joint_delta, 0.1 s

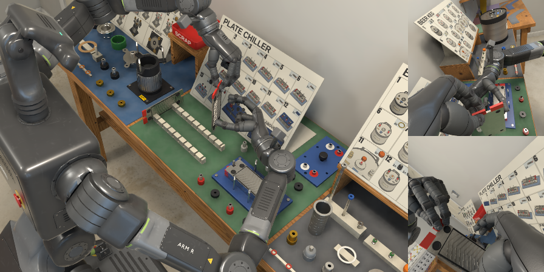R joints 44 43 -39 90 142 -53 7, 477 -94 229, -47 88 2, 88 47 7, 77, tips 15 1 124, 23 93 125, 7 93 125, -10 40 66, -21 39 59. L joints 107 20 -81 82 113 -65 9, 476 -67 309, -27 -15 -95, -50 86 0, 0, tips 15 -39 124, 24 -53 125, 6 -53 125, -10 -43 56, -22 -42 51. Torso joints 251. Base. Camera -105 -747 1103, 41 53 -75, 79 -61 0

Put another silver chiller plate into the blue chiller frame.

R494498497517496516507491t500503500i500497500m500497500r500500500l500500500 L500500500499501499500500t503487495i499506498m500504498r500501500l501501500 B500500500
